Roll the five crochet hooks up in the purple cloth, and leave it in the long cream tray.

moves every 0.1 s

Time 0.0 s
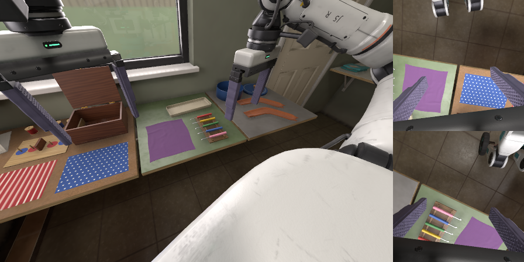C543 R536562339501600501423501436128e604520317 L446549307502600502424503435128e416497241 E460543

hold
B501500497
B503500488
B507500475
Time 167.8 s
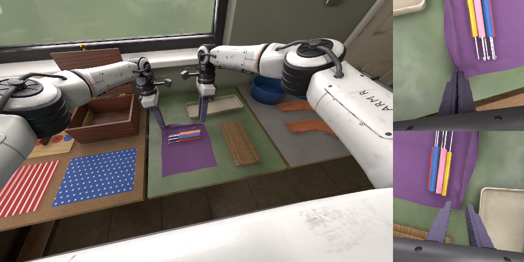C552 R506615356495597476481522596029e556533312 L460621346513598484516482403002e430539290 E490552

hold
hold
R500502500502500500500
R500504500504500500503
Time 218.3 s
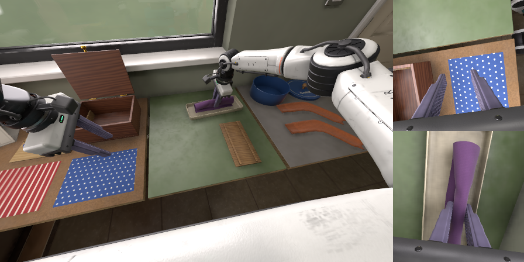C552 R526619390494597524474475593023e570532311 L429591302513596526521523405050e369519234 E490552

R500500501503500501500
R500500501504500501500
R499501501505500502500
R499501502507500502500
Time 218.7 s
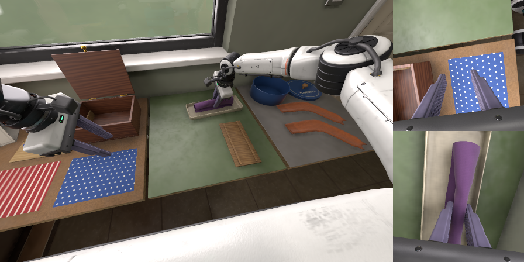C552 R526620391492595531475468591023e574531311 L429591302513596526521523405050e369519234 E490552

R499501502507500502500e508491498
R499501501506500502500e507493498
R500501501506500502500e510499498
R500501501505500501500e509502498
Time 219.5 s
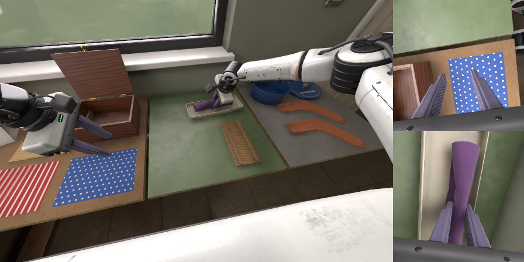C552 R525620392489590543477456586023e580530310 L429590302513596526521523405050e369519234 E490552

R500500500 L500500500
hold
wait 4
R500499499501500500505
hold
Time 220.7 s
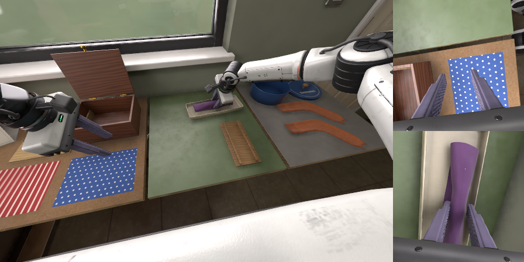C552 R525620391489589543476455586034e581529309 L429590302513596526521523405050e369519234 E490552

R501499497
R501499497500500500506
R501498497
R501499497500500500506
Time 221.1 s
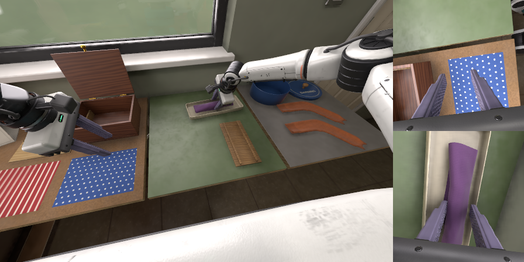C552 R526619390489589544476455586046e582528309 L429590302513596526521523405050e369519234 E490552

R501498497
R501497498
hold
hold
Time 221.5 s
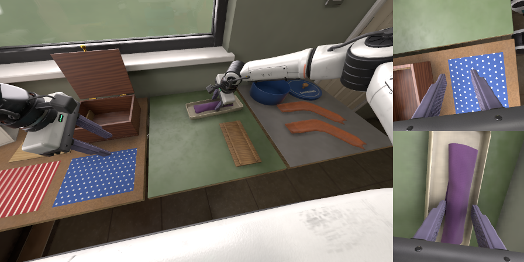C552 R526618389489589544476455586052e583527309 L429590302513596526521523405050e369519234 E490552

hold
R499498498
R499496497
R501493496
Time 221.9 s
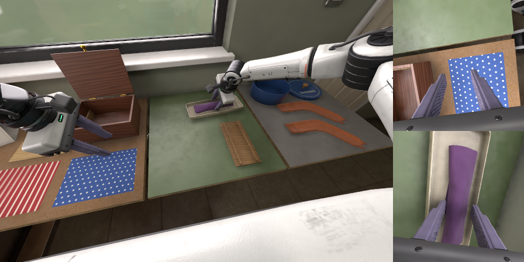C552 R526617388489589544476455586052e583526308 L429590302513596526521523405050e369519234 E490552

R502490495
R502487494
R501486494
R502486493
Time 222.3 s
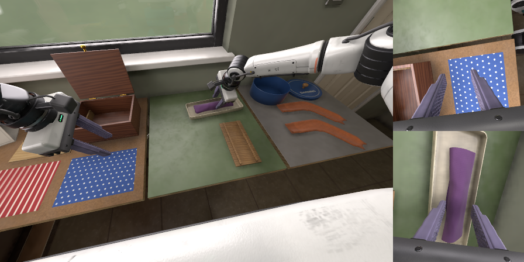C552 R527612386489589544477455586052e586523307 L429590302513596526521523405050e369519234 E490552

R504486493499500500500
R506486491
R508485489
R511484484498501499500
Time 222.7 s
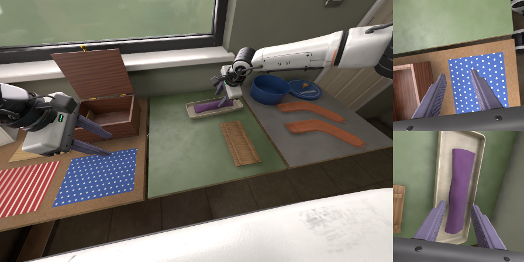C552 R529605382489589543477455586052e591519304 L429590302513596526521523405050e369519234 E490552

R515483480497501499500
R517483477497501499500
R519482476497501499500e521487484
R520481475496501499500e521487483
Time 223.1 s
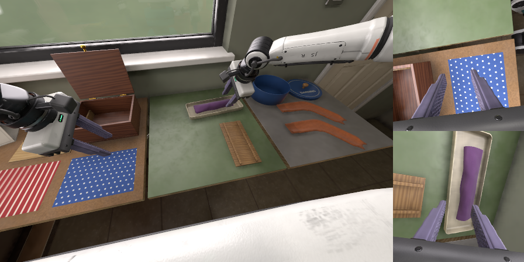C552 R537597372490591540478459588052e600514298 L429590302513596526521523405050e369519234 E490552

R521481475496501499500
R521483475496501499500
R519485476496501499500
R515487480496501499500
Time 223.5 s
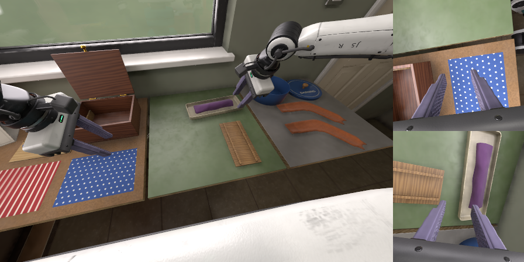C552 R546590361492593535478464591052e610511290 L429591302513596526521523405050e369519234 E490552

R513490484497501499500
R509493489498501499500
R506496493498501499500
R503498497
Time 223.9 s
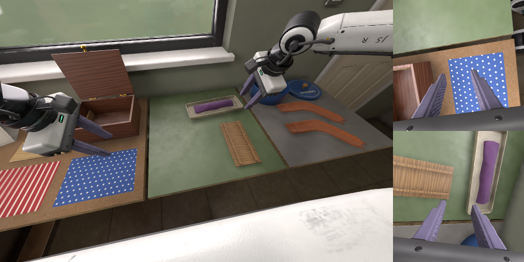C552 R550586355494594532479467592052e614511286 L429591302513596526521523405050e369519234 E490552

hold
R500500500
hold
hold
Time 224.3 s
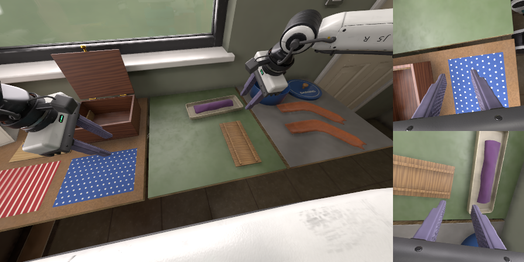C552 R550586355494595532479468592052e614511286 L429591302513596526521523405050e369519234 E490552

hold
hold
hold
hold
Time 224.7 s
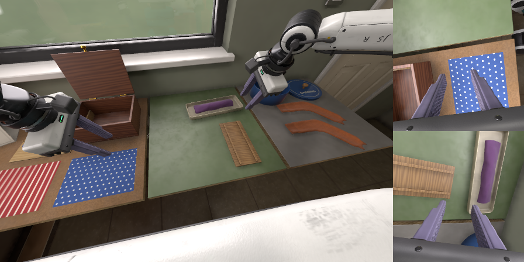C552 R550586355494595532479468592052e614511286 L429591302513596526521523405050e369519234 E490552

done
